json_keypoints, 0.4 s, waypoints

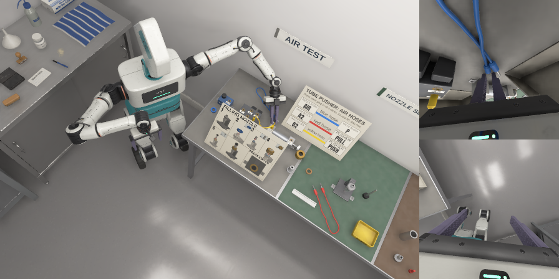R 336 -161 1061, 0 0 -100, 0 -100 0, 128. L 439 630 882, 64 -20 -75, 30 96 0, 15. Base. Camera 1068 -292 2592, -36 26 -90, 44 89 8
{"right": {"points": [336.0, -161.0, 1180.6, 336.0, -87.0, 1060.6, 336.0, -235.0, 1060.6]}, "left": {"points": [362.4, 653.6, 971.5, 444.0, 646.7, 882.0, 433.6, 612.9, 882.1]}, "base": [0.0, 0.0, 0.000]}

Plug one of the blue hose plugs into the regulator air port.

{"left": {"points": [361.9, 653.2, 969.7, 442.8, 644.4, 880.2, 433.6, 614.5, 880.2]}, "base": [-0.1, 0.0, 0.000]}
